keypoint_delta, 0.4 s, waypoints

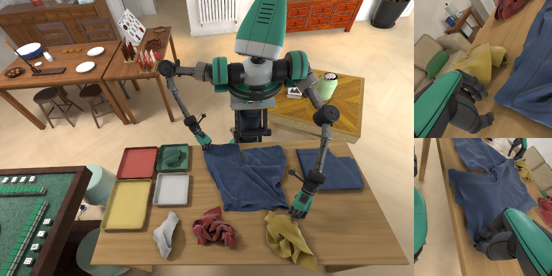R -101 1084 772, 0 100 0, 74 0 -68, 0, tips 13 41 125, 22 50 126, 2 51 126, -13 47 122, -28 49 109. L 346 1079 341, -3 100 -4, 58 5 81, 30, tips 15 -24 124, 21 -69 125, 4 -70 125, -13 -70 121, -28 -71 110. Base. Camera 1108, -7 79 61, 100 9 0

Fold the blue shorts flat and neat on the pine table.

R500500500t507536481i497480490m503488494r500500500l500500500 L501496500498501497503501504t500501500i500499500m500500500r500501500l500500500 B500500500
